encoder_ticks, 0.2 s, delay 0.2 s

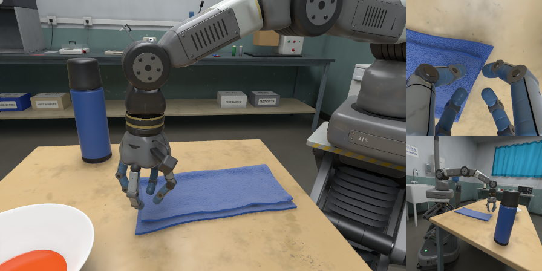R joints 34 74 41 0 61 31, 471 -310 59, 5 -4 -100, 42 -91 6, 29, tips 0 -21 123, 21 0 123, 0 21 123, -21 0 123. Torso joints 203. Camera 713 -5 337, -74 -55 -39, -60 80 2
2440,2893,2518,2044,2739,2402,29,0,-21,123,21,0,123,0,21,123,-21,0,123,203

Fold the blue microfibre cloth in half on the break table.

2441,2938,2475,2046,2745,2208,30,0,-22,123,22,0,123,0,21,122,-22,0,123,203
